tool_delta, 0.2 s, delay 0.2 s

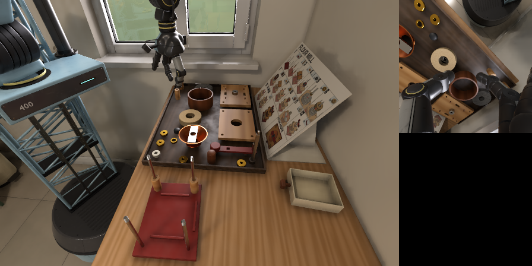R -111 341 720, 0 100 0, -55 0 83, 44, tips 0 -35 176, 30 125 157, 0 32 178, -30 125 157. Camera 1364, -2 66 75, 100 3 0

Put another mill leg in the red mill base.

R473563513500500474501t500500500i500500500m500500500r500500500
